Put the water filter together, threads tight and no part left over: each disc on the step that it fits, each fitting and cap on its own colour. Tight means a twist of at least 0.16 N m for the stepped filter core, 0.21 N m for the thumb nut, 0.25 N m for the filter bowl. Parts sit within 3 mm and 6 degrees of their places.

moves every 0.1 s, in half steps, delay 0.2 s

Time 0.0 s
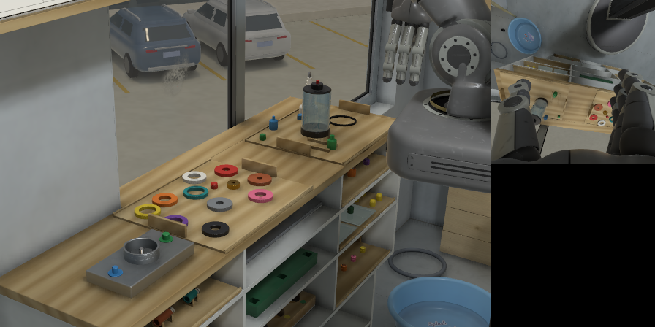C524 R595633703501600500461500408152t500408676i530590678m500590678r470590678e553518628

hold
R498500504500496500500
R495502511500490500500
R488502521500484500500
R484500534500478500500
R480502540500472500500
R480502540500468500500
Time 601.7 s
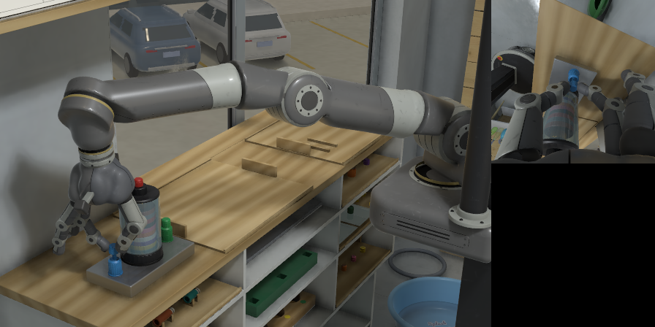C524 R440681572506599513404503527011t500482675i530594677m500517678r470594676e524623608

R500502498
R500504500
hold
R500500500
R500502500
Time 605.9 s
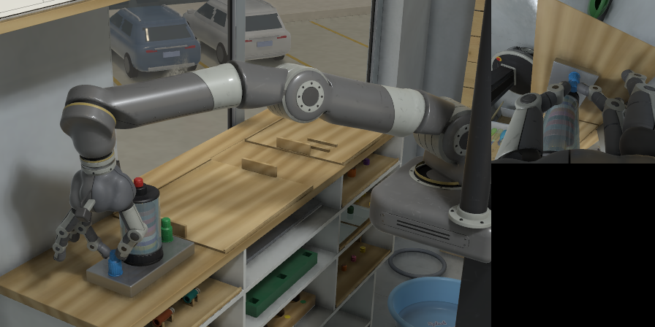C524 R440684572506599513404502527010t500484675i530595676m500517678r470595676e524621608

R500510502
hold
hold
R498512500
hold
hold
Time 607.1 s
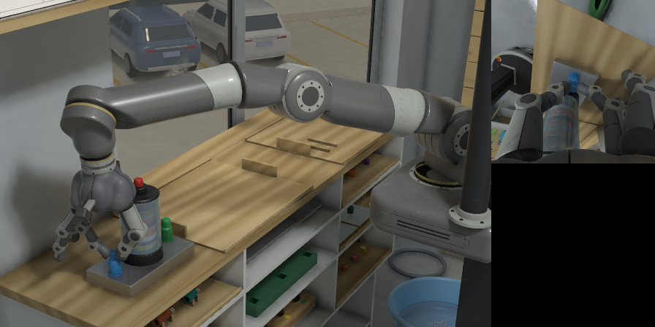C524 R440684572506599513404502527010t500484675i530595676m500517678r470595676e524621608

R500502502
hold
R500502502
R500500502t500512495m500476489r500499500
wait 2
R500500500
R500498500
hold
R500496500
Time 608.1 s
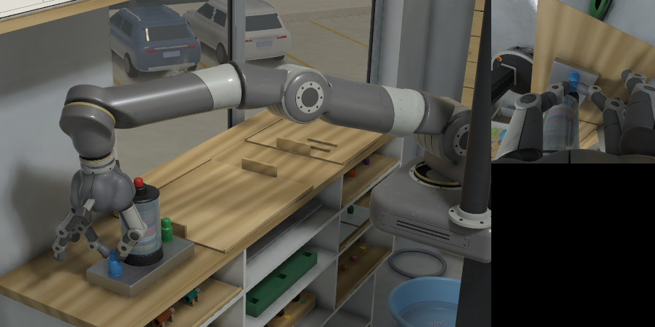C524 R440684572506599513404503527010t500484675i530595676m500517678r470594676e524622608

hold
R500494502
hold
R502494500
Rt500508497i500501500m500484493r500501500
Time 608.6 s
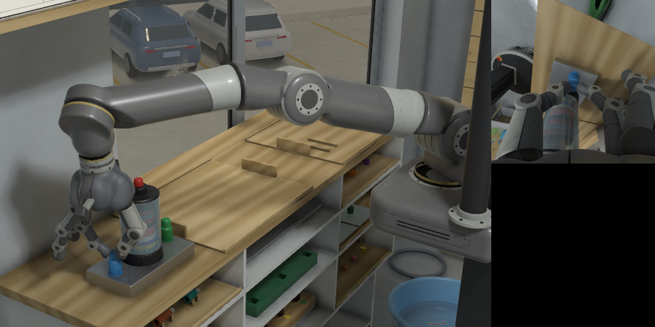C524 R440684572506599513404503527009t500484675i530595676m500516678r470594676e524622608

R502502500t500503499i500503499m500490496r500504499
R502502500t500503499i500505498m500489496r500505498
Rt500500501i500506497m500495499r500506497
Rt500497502i500509495m500499500r500509495
Ri500510494r500510494
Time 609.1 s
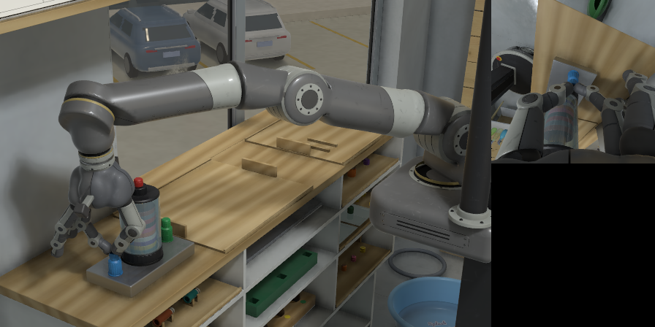C524 R440682572506599513404502526000t500489673i530597675m500511676r470598675e524622608

Rt500500501i500510494m500496499r500510494
R502500498t500493504i500508495m500503502r500508495
R502492496t500464511i500510494m500532509r500510494
R503482490500498500500t500439508i500512492m500563506r500511492
R506470485500496502500t500429498i500511491m500570498r500511491
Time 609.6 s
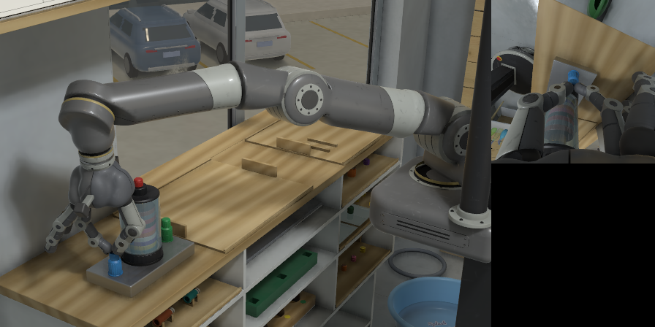C524 R440682572506599513404502527002t500487674i530610668m500513677r470610668e524623608

R511472477500490502500m500550493
R517482470500484500500t500470492i500505496r500503497
R522490465502480500500t500485495i500503497r500503497
R528490461500474502500i500505496
R534488460500470502500t500497499i500502498r500503497
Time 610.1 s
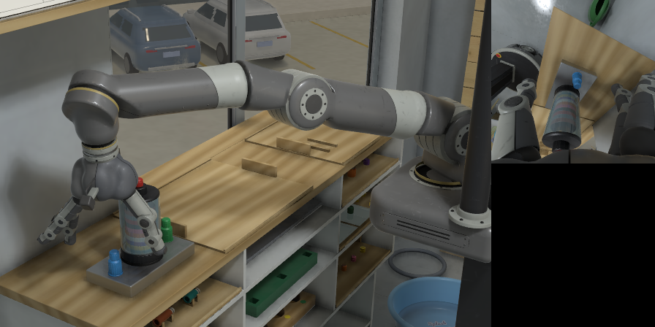C524 R442676566504599513402502517152t500412677i530622659m500589679r470619662e527621604

R539488467500470500500r500503497
R543490475500470500500
R553488484500470502500r500505496
R561486489498468502500
R564486493498468500500r500505496
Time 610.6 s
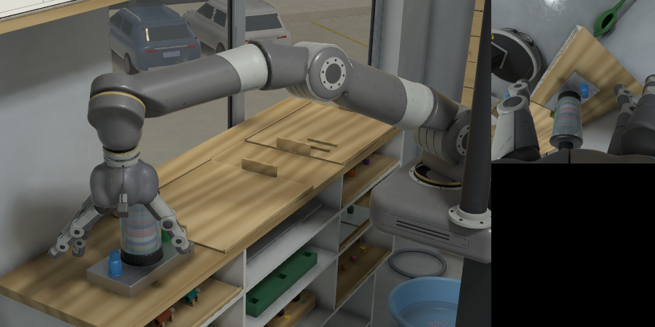C524 R452674557500599515400501491152t500408676i530624657m500590678r470616665e534607604

R564486493500470500500r500505496
R561486491500472500500r500504496
R553488490500474498500
R542492493500478498500r500504496
R532498496500484498500
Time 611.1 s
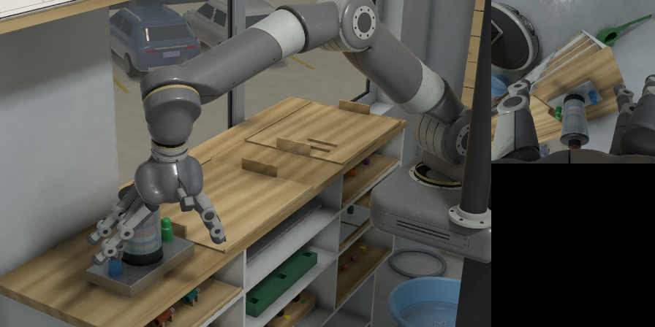C524 R469670554494599513408499462152t500407676i530624657m500590678r470622660e546587611

R526498497500488498500
R520498498500490500500
R516498498500492500500
R514498498500494500500
R510500499
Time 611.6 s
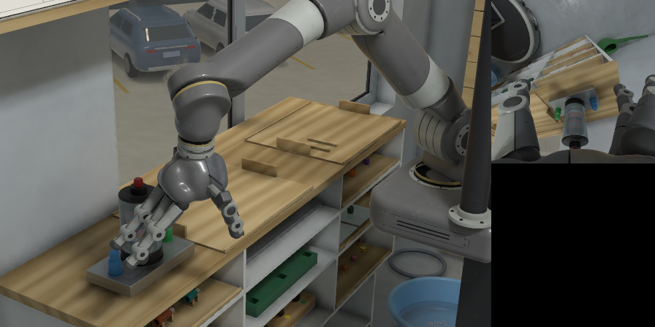C524 R478669553492599512415500448152t500407676i530624657m500590678r470621660e551581614

R504500500500498498500
hold
hold
hold
hold
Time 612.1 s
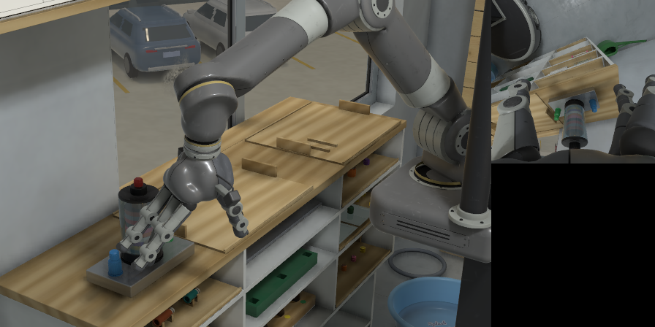C524 R480669553493599512417500445152t500407676i530624657m500590678r470621660e552580615

hold
hold
hold
hold
hold
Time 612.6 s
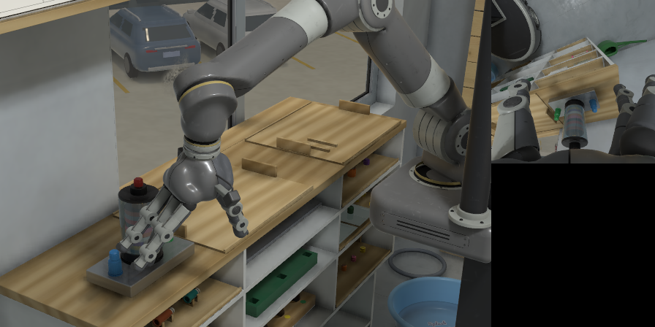C524 R480669553493599512417500445152t500407676i530624657m500590678r470621660e552580615

hold
hold
hold
hold
hold
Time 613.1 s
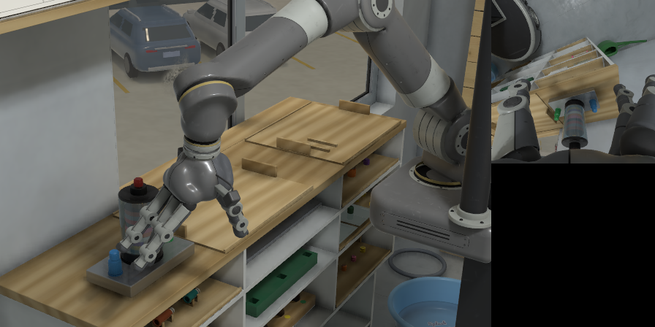C524 R480669553493599512417500445152t500407676i530624657m500590678r470621660e552580615

done
